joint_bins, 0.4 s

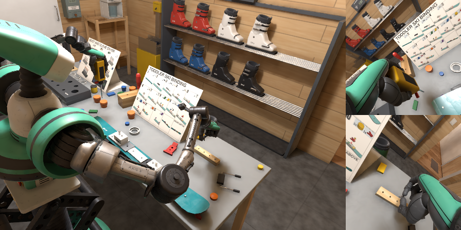R joints 58 49 -46 91 49 -71 30, 610 -269 119, -4 1 -100, 100 2 -4, 0, tips 17 38 107, 19 57 106, 7 45 64, -10 42 57, -21 41 52. L joints 116 86 -84 128 82 -82 42, 432 302 311, 0 1 -100, -100 1 0, 36, tips 15 -21 125, 21 -72 125, 4 -71 125, -12 -63 121, -28 -68 109. Torso joints 254. Base. Camera -129 -749 817, 61 57 -55, 70 -71 5

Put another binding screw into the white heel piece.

126 130 120 155 121 120 149 0 128 128 128 128 128 129 128 128 129 128 128 128 128 128 128 128 128 128 128 128 128 128 55 128 128 128 128 128 128 128 128 128 128 128 128 128 128 128 127 128 128 128
